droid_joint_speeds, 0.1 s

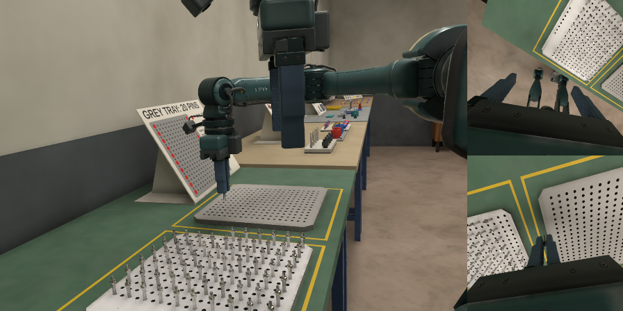R joints 88 50 -88 92 -91 91 -119, 502 -268 93, 0 0 -100, -33 -95 0, 7. L joints 112 37 -84 106 -68 103 -108, 397 126 268, 0 0 -100, 0 -100 0, 110. Torso joints 380. Base. Camera 436 520 319, 5 -98 -19, -100 -4 -7

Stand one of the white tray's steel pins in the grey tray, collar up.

[-0.02, 0.41, 0.05, -0.14, 0.00, 0.02, -0.56, 1.00, 0.00, 0.00, 0.00, 0.00, 0.00, 0.00, 0.00, 0.00, 0.000, 0.000, 0.000, 0.00]
